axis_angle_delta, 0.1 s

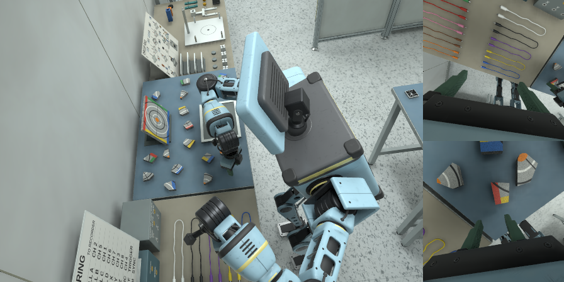R 317 -124 920, 0 0 -100, -61 -79 0, 48. L 418 271 1172, -1 0 -100, 0 -100 0, 110. Base. Camera 372 616 2158, 1 -59 -80, -97 19 -15

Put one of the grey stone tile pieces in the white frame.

right position: 0.0 0.0 0.0; rotation: 0.46 -0.05 0.89 0.2
left position: 0.0 0.0 0.0
